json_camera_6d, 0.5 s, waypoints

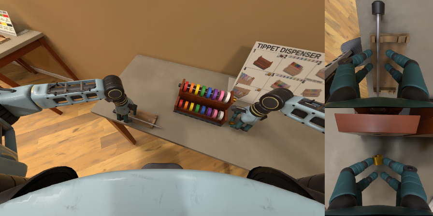R 387 83 568, -5 51 86, 32 -81 50, 18, tips 19 -18 130, 19 16 130, -19 11 128, -19 -10 129. L -176 41 581, 0 53 85, 35 -80 49, 28, tips 19 22 131, 19 -22 131, -19 -22 131, -19 22 131. Base. Head 0 58. Camera 543, 0 -53 -85
{"right": {"position": [0.387, 0.083, 0.568], "rotation": [-0.946, -0.298, 0.128, 0.322, -0.805, 0.498], "gripper": 0.018, "thumb": [0.019, -0.018, 0.130], "index": [0.019, 0.016, 0.130], "middle": [-0.019, 0.011, 0.128], "ring": [-0.019, -0.010, 0.129]}, "left": {"position": [-0.176, 0.041, 0.581], "rotation": [-0.938, -0.293, 0.187, 0.348, -0.797, 0.493], "gripper": 0.028, "thumb": [0.019, 0.022, 0.131], "index": [0.019, -0.022, 0.131], "middle": [-0.019, -0.022, 0.131], "ring": [-0.019, 0.022, 0.131]}, "base": [0.000, 0.000, 0.000], "head": [0.001, 1.014]}

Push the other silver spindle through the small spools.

{"right": {"position": [0.387, 0.083, 0.568], "rotation": [-0.946, -0.298, 0.129, 0.322, -0.805, 0.498], "gripper": 0.003, "thumb": [0.019, -0.014, 0.129], "index": [0.019, 0.008, 0.127], "middle": [-0.019, 0.011, 0.128], "ring": [-0.019, -0.010, 0.129]}, "left": {"position": [-0.177, 0.043, 0.583], "rotation": [-0.938, -0.293, 0.188, 0.348, -0.798, 0.492], "gripper": 0.018, "thumb": [0.019, 0.017, 0.131], "index": [0.019, -0.017, 0.131], "middle": [-0.019, -0.017, 0.131], "ring": [-0.019, 0.017, 0.131]}, "base": [0.000, 0.000, 0.000], "head": [0.001, 1.014]}
